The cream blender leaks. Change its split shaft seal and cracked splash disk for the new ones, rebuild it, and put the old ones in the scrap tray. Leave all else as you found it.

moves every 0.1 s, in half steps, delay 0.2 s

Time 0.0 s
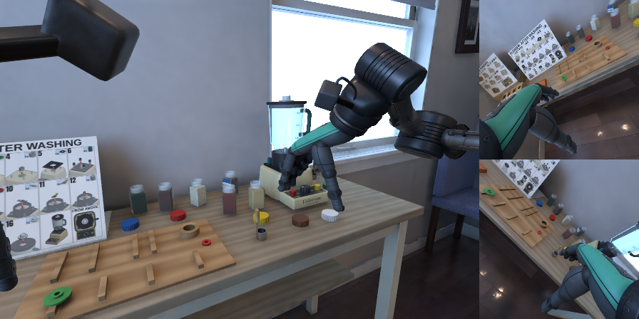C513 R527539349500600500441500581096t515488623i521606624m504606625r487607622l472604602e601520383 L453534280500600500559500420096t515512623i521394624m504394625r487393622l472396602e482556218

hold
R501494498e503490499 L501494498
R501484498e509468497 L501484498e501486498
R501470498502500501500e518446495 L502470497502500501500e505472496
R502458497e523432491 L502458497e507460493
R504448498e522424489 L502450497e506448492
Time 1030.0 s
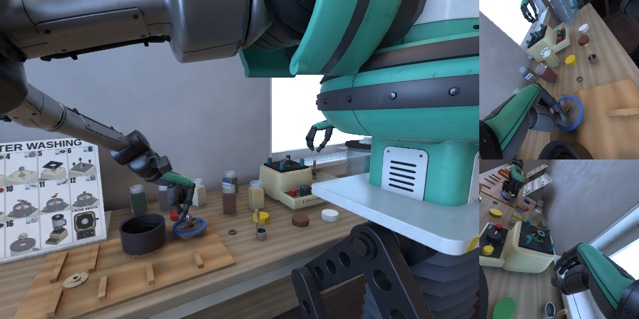C513 R573546486474596502404474506010t515535624i521559625m504560625r488560622l473562609e633453429 L458569389500600499433499426000t512448619i520462620m506455563r489456556l478458551e440485298

L498492499i500504497
L498492499
L500494500i501504498
L500494500
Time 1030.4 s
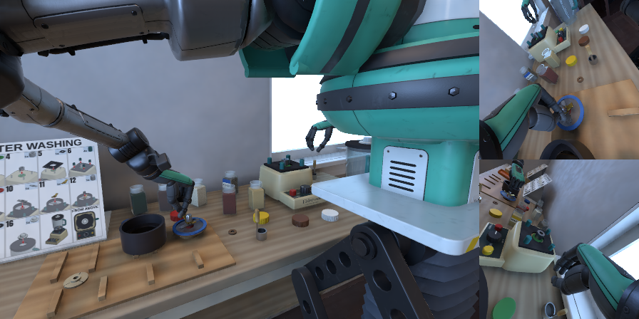C513 R573546486474596502404474506010t515535624i521559625m504560625r488560622l473562609e633453429 L457568389500600499433499426000t511449619i519462619m506455563r489456556l478458551e440484298

L500492500
hold
L500496500
hold
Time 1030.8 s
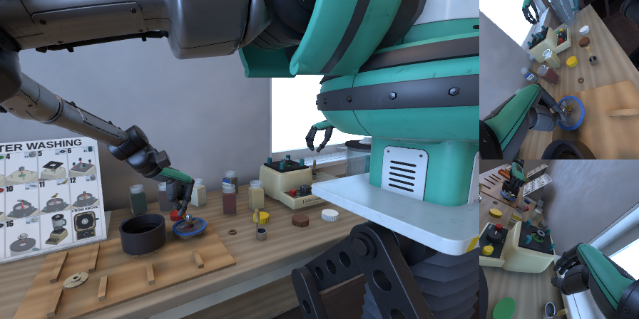C513 R573546486474596502404474506010t515535624i521559625m504560625r488560622l473562609e633453429 L457567389500600499433499426000t511449619i519462619m506455563r489456556l478458551e440483298

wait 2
L500500500500496500500t505495498i500503499
L500498500500492500500t505503501i499494502m500500503r500502502l501501501
L502498501500484500500t504518504i498479505m500502507r501504505l501502505
L503498499500476500500t503526505i496471505m500501507r500501506
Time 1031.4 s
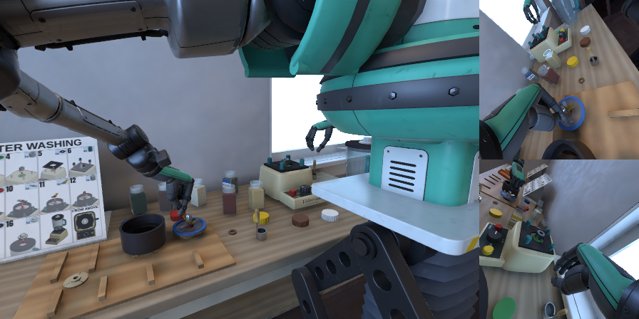C513 R573546486474596502404474506010t515535624i521559625m504560625r488560622l473562609e633453429 L457566389500600499435499424000t512449619i520461620m506455563r490457556l479458551e440482297

L503498499500468500500t504527506i496470506m500500506r500501505
L499496497500464500500i496472508m500500505l500500502
L500496500502462501500m500500502r500500502
L500496500502462501500m500500502r500500502l500500502
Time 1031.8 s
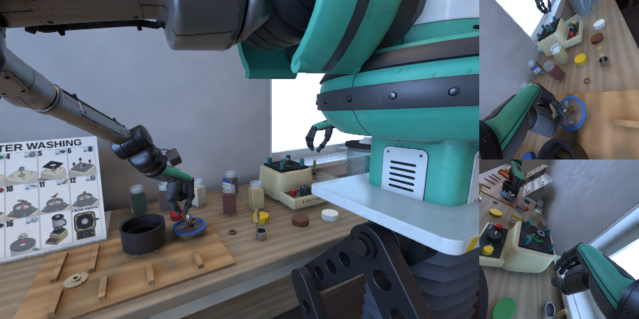C513 R573546486474596502404474506010t515535624i521559625m504560625r488560622l473562609e633453429 L458566389500600499452499412011t514471624i516434625m506457572r490460563l479460556e440477296

L500496500500460500500r500500502
L500494500500460500500r500500502l500501502
L500494500500462500500
L500494500500462500500
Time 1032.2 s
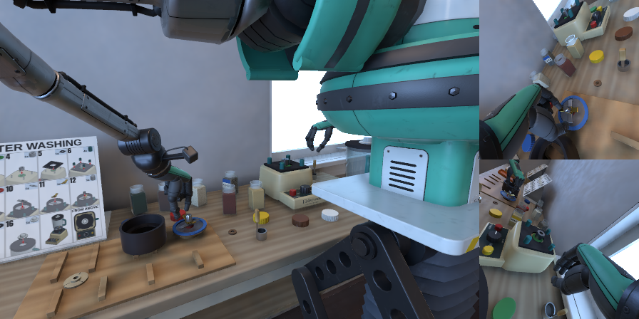C513 R573546486474596502404474506010t515535624i521559625m504560625r488560622l473562609e633453429 L458565389500600499477499403017t515476624i515431626m506457574r490460565l479460558e439472296

L497494501500460500500
L496494499500460500500
L494496501500460500500
L494496498500462500500
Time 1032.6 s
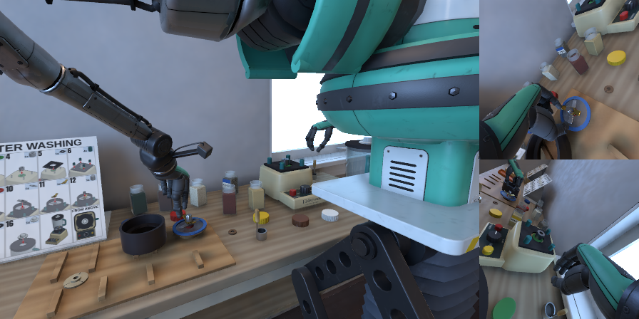C513 R573546486474596502404474506010t515535624i521559625m504560625r488560622l473562609e633453429 L458564389500600499504499400017t515476624i515431626m506457574r490459566l479461559e440470296

L489494498502462501500
L481496492502460501500
L470496487500460500500
L461496483500462500500
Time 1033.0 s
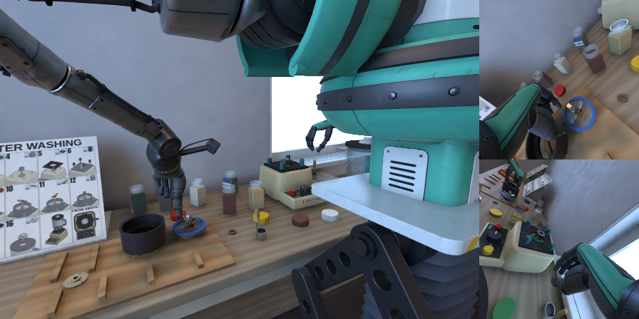C513 R573546486474596502404474506010t515535624i521559625m504560625r488560622l473562609e633453429 L455563388500600500531500405017t515476624i515431626m506457574r490459566l479461559e440471295

L455496481500462500500
L455498481500462500500
L453496480500462500500
L456496479499462502500
